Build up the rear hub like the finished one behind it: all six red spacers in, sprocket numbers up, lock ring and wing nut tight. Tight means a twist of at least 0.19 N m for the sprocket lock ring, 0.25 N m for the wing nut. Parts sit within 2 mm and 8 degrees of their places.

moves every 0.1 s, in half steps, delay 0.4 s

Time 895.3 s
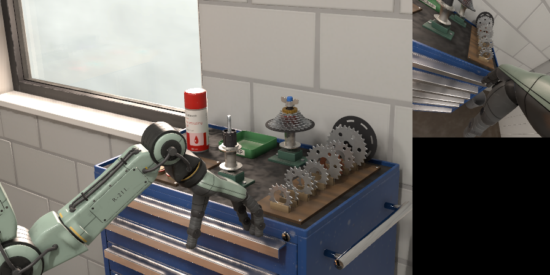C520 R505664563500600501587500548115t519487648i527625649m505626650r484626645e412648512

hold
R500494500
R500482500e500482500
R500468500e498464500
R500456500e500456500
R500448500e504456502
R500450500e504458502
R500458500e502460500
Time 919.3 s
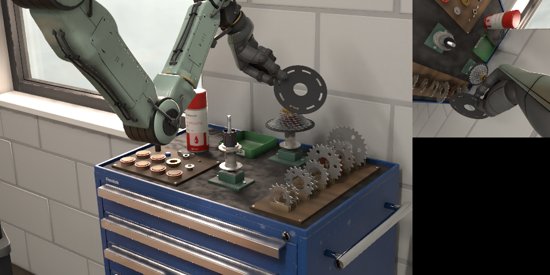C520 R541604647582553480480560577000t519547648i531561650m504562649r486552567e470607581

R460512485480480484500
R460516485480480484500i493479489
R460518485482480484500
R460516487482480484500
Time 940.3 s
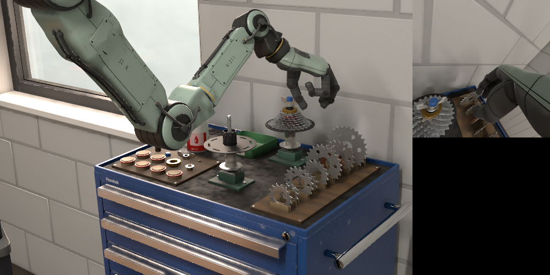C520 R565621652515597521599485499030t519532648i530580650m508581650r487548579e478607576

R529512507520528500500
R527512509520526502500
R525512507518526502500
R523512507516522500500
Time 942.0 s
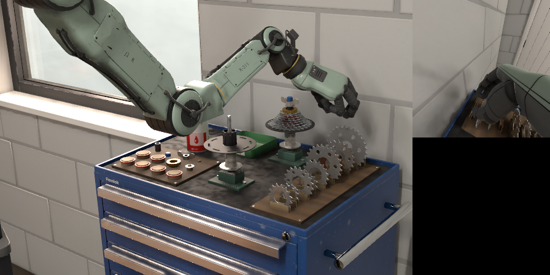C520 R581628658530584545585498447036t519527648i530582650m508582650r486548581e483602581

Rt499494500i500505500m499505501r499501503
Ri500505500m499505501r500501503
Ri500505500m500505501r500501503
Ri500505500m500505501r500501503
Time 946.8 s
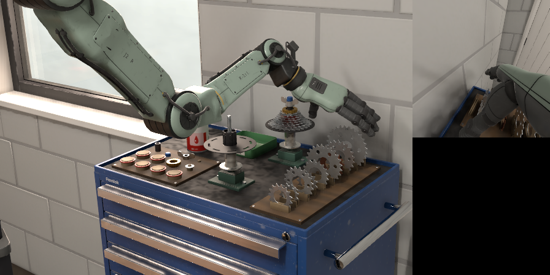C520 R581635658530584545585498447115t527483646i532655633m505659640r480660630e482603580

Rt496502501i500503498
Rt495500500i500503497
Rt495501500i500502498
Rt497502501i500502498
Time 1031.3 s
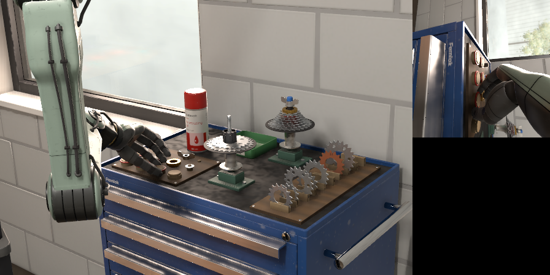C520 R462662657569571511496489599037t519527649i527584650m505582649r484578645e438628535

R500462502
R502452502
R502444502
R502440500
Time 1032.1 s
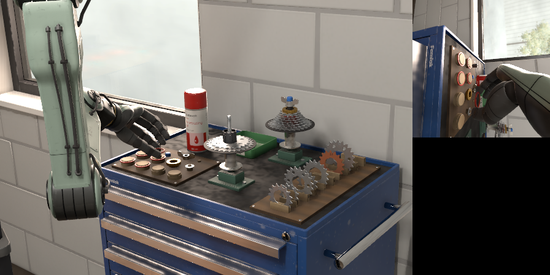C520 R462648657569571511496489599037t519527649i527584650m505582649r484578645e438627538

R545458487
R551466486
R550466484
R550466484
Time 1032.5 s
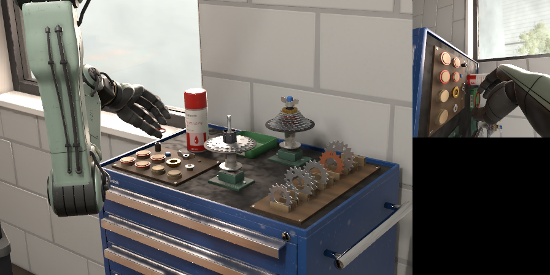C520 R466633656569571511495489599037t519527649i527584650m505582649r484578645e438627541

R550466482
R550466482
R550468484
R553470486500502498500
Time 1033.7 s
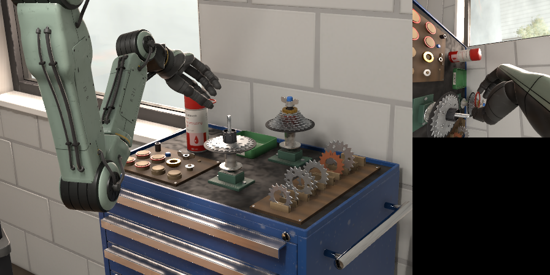C520 R499615645570571510496489599037t519527649i527584650m505582649r484578645e444626544

R504550498
R500542498
R500534498
R502526498
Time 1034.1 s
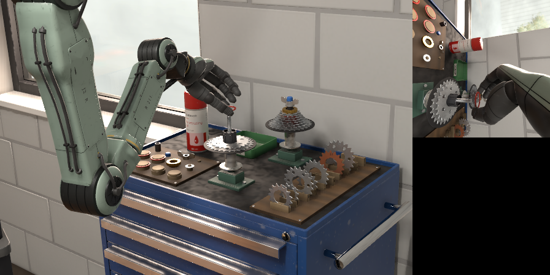C520 R510620641569571510496489599037t519527649i527584650m505582649r484578645e445627540

R502512500
hold
R500500500
hold
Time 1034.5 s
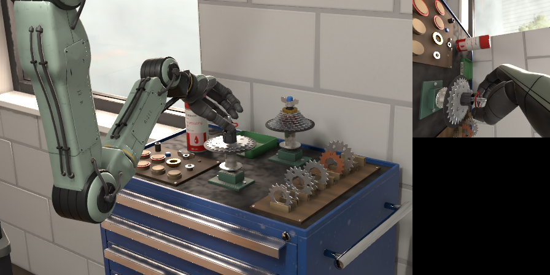C520 R511630640570571510496489599037t519527649i527584650m505582649r484578645e442628534

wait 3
R498502500
R496502500
R496502500
R498502500
hold
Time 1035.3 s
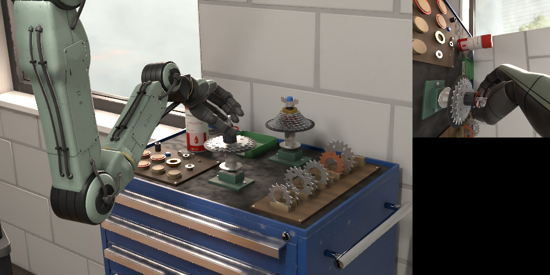C520 R511631640570571510496489599037t519527649i527584650m505582649r484578645e442628534

R500502500
hold
hold
hold
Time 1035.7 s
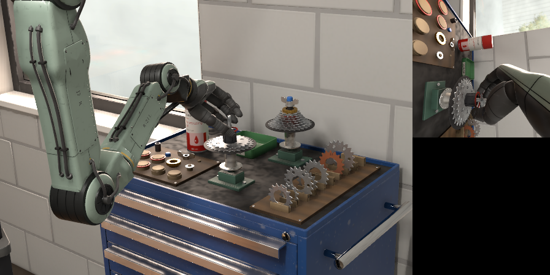C520 R510632640570571510496489599037t519527649i527584650m505582649r484578645e442628534

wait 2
R500502500
hold
R500502500
R500502500
R500504500
R500504500
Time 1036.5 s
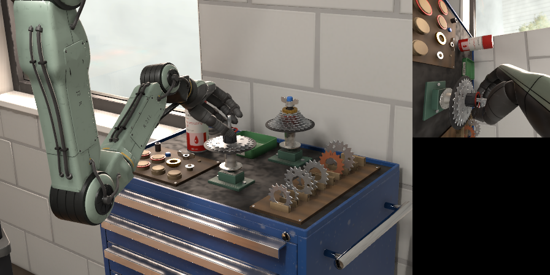C520 R510632640570571510496489599037t519527649i527584650m505582649r484578645e442628533

hold
R500502500
hold
R500502500
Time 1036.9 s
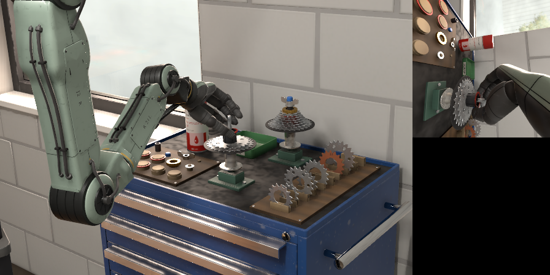C520 R510633640570571510496489599037t519527649i527584650m505582649r484578645e442628533

R500502500
hold
hold
hold
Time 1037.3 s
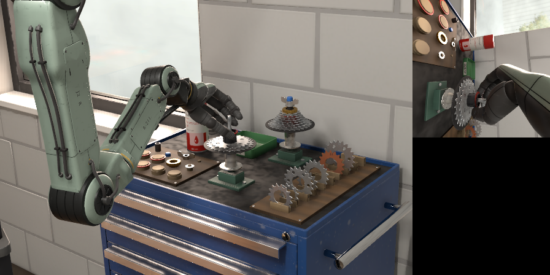C520 R510633640570571510496489599037t519527649i527584650m505582649r484578645e442628533

R500500500
R500502500
R500504500
R500506500
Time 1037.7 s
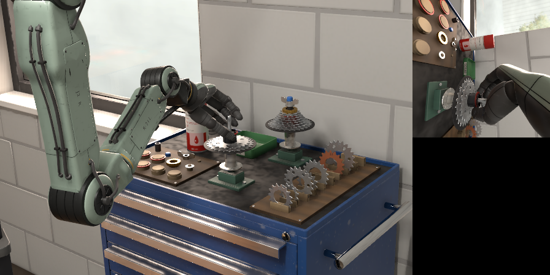C520 R510634640570571510496489599037t519527649i527584650m505582649r484578645e442628533

R500508500
R500506500
R500506500
hold
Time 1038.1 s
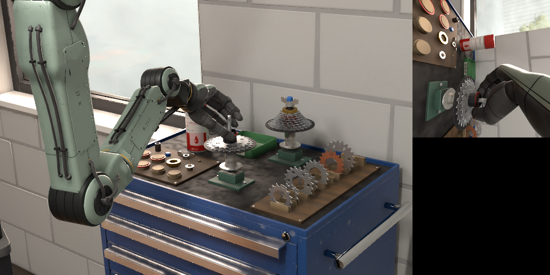C520 R510634640570571510496489599037t519527649i527584650m505582649r484578645e441628533

R502502500
Rt502506499
hold
hold
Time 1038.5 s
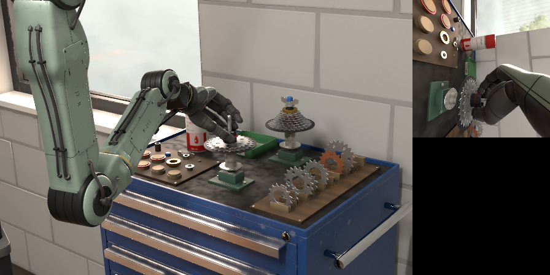C520 R510636640570571510496489599037t519527649i527584650m505582649r484578645e441628532

Rt501503500i500497500
Rt499500500i500499500
Rt499499500i500501500m500501500r500501500
hold
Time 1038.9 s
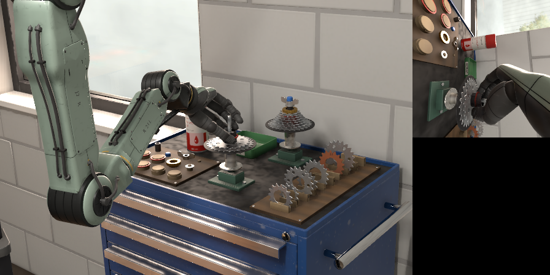C520 R510636640570571510496489599036t520527649i527584650m505582649r484578645e441628532

Rt500499500i500501500m500502500r500502500
Rt500499500i500501500m500502500r500502500
Rt500495500i500505500m500506500r500505500
Rt500492500i500508500m500510500r500512500
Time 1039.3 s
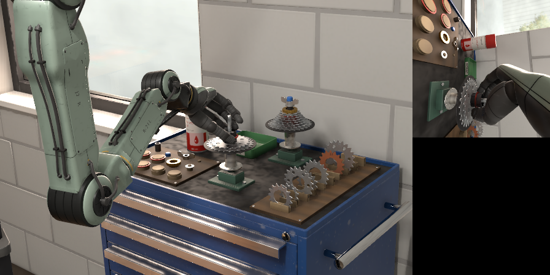C520 R510636640570571510496489599039t519526649i528585650m505582649r484579646e441628532

Rt500492500i500508500m500510501r500514500
Rr500511500
Rt500498500m500503500r500505500
hold
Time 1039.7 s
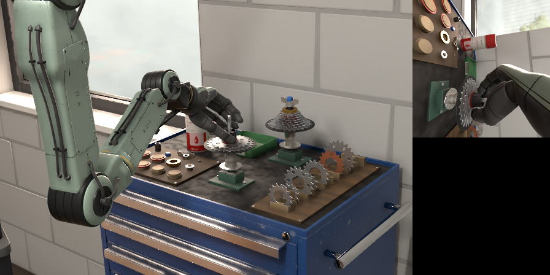C520 R510636640570571510496489599046t519523649i528589650m505587649r484583646e441628532

hold
hold
hold
hold
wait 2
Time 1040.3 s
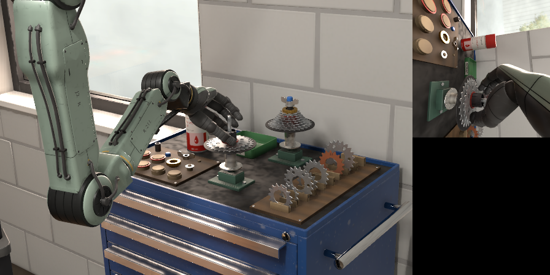C520 R510636640570571510496489599060t519516649i528595650m505596650r484596646e441628532

R500496500
R500486500
R500474500
R500462500
R500456500
R500460498
R502466500
R502474500
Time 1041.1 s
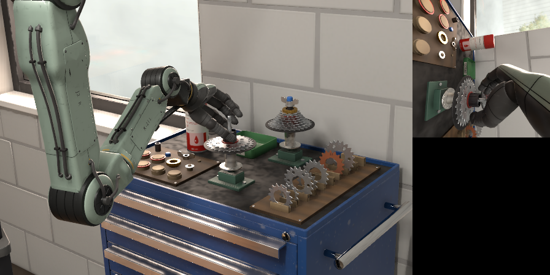C520 R510633640570571510496489599060t519516649i528595650m505596650r484596646e442628533

R500486500
R500494500
hold
hold
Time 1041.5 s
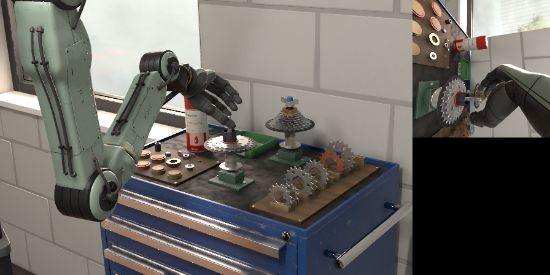C520 R510624640570571510496489599060t519516649i528595650m505596650r484596646e444627537

Ri500510500m500509500r500511500
Ri499510500m500517501r501517500
Ri500517499m500517501r500517499
Ri500516498m501517500r499517498
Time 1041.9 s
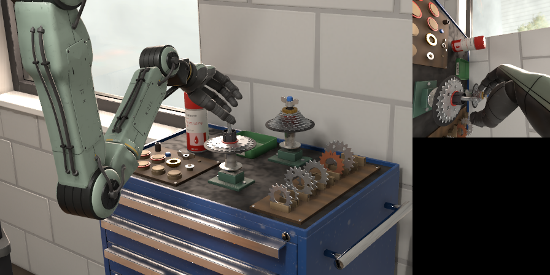C520 R510622640570571510496489599060t519516649i528595650m505596650r484596646e444627538

Ri501513498m501517498r498517497
Ri500508499m500517498r498516496
Ri500505499m500517496r499516495
Ri500505499m500517495r499516494
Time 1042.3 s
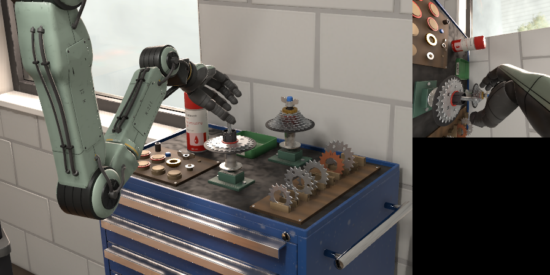C520 R510622640570571510496489599077t519516649i527611650m505613651r484615645e444627538

Ri500504499m500516494r499512495
Ri500503500m500512496r499509496
Ri500503500m500508498r499506498
Ri500503499m500505499r500505499
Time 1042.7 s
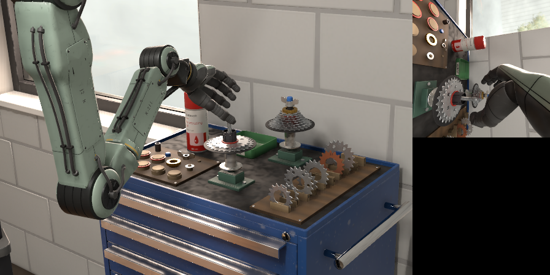C520 R510622640570571510496489599094t519516649i528623648m506636647r482637640e444627538

R500500500500500502500i501505498m500505499r500504498
R504496502502504504500i501505499m500505499r500505498
R510494503505508505500i500502500m500505499
R517492504505514511500i500502499m500504498
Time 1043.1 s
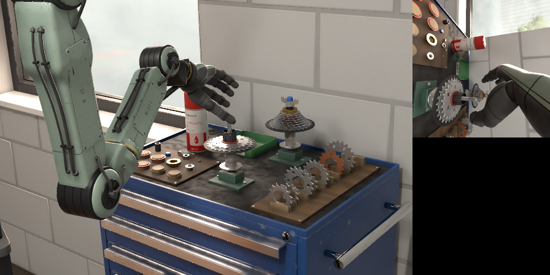C520 R510622640570571510496489599105t519516649i528628648m506652642r481650635e444627538

R523490503508518513500i500503499
R527488505508522515500
R529486507510524517500
R531484506510524519500
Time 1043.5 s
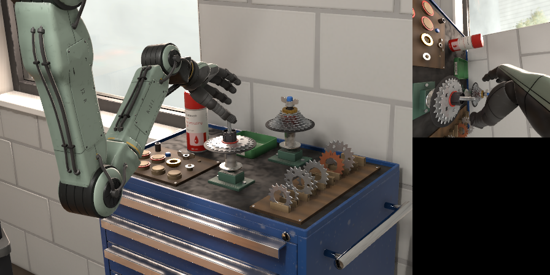C520 R512621640566574508503486599111t519516649i528632646m506659641r480656633e446627541

R531486504510524519500
R531488506510524517500
R531488506512524515500
R533490504512524515500
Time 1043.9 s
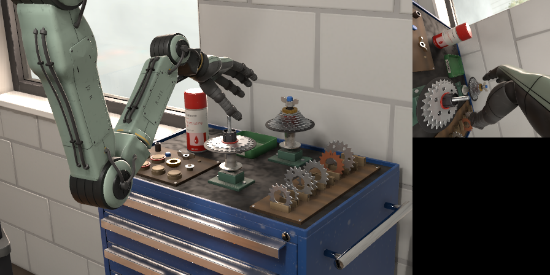C520 R518619641559581504520481596113t519516649i529636645m506661640r481656633e449626546

R533494504512526517500
R535494504512526515500
R537496506512524513500
R539498506512526513500
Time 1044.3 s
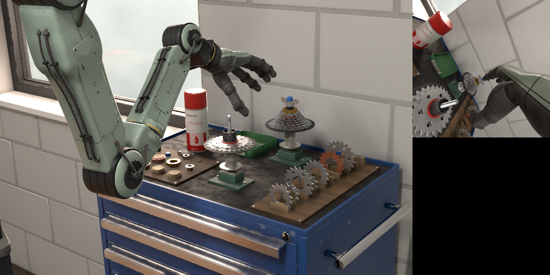C520 R525616643546589501543477587113t519516649i529636645m506661640r481656633e455623555

R541500503514526513500
R539502504514526513500
R537502506514526513500
R537504504513526511500
